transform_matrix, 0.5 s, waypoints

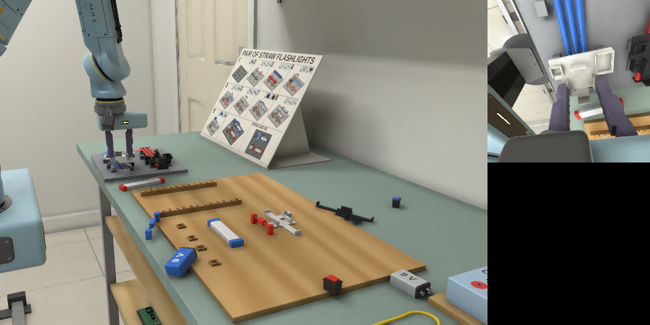R 360 224 56, 0 0 -100, 100 -2 0, 30. Base. Camera 154 -877 333, 42 87 -27, 90 -44 0
matrix: 0.019 1.000 0.002 0.360 1.000 -0.019 0.000 0.224 0.000 0.002 -1.000 0.056; gripper: 0.030
base: 0.000 0.000 0.000

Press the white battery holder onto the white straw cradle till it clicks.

matrix: 0.020 1.000 0.003 0.361 1.000 -0.020 0.000 0.225 0.000 0.003 -1.000 0.051; gripper: 0.000
